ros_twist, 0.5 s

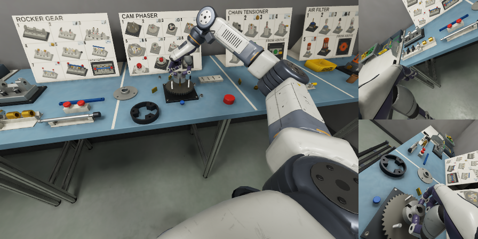R 602 -326 85, 0 1 -100, 39 92 1, 12, tips 19 28 107, 18 64 108, 6 46 63, -10 43 56, -22 41 51. L 400 400 164, 0 0 -100, -100 0 0, 96, tips 15 12 123, 21 -106 124, 4 -106 125, -13 -107 122, -28 -104 102. Base. Head -31 46. Camera 120 -41 384, 60 -35 -72, -51 -86 0

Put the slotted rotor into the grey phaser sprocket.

right_twist: {linear: {x: -0.001, y: 0.000, z: -0.018}, angular: {x: 0.00, y: 0.00, z: 0.00}}
right_gripper: {position: 0.000}
right_thumb: {thumb_x: 0.000, thumb_y: 0.000, thumb_z: 0.000}
right_index: {index_x: 0.000, index_y: 0.000, index_z: 0.000}
right_middle: {middle_x: 0.000, middle_y: 0.000, middle_z: 0.000}
right_ring: {ring_x: 0.000, ring_y: 0.000, ring_z: 0.000}
right_little: {little_x: 0.000, little_y: 0.000, little_z: 0.000}
left_twist: {linear: {x: 0.000, y: 0.000, z: 0.000}, angular: {x: 0.00, y: 0.00, z: 0.00}}
left_gripper: {position: 0.096}
left_thumb: {thumb_x: 0.000, thumb_y: 0.000, thumb_z: 0.000}
left_index: {index_x: 0.000, index_y: 0.000, index_z: 0.000}
left_middle: {middle_x: 0.000, middle_y: 0.000, middle_z: 0.000}
left_ring: {ring_x: 0.000, ring_y: 0.000, ring_z: 0.000}
left_little: {little_x: 0.000, little_y: 0.000, little_z: 0.000}
cmd_vel: {linear: {x: 0.000, y: 0.000}, angular: {z: 0.000}}
head: {pan: 0.00, tilt: 0.00}
